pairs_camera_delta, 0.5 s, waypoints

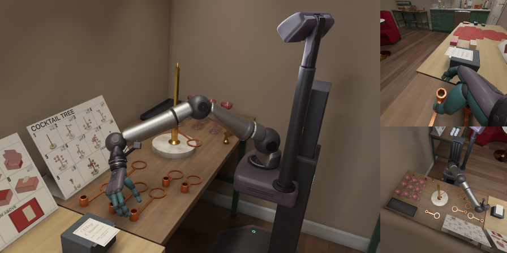R -197 272 1135, 49 86 16, -35 36 -86, 67, tips 15 6 124, 24 88 125, 7 88 126, -10 40 66, -21 40 59. Base. Camera 775, 6 -91 -41

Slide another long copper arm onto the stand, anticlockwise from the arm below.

position x=-1 y=+26 z=+10 rotation rx=+0.7 ry=-8.8 rz=-4.0 grip=-1 thumb thumb_x=+0 thumb_y=+0 thumb_z=+0 index index_x=+0 index_y=+0 index_z=+0 middle middle_x=+0 middle_y=+0 middle_z=+0 ring ring_x=+0 ring_y=+0 ring_z=+0 little little_x=+0 little_y=+0 little_z=+0 | base forward=+0 left=+0 turn_left=+0.0
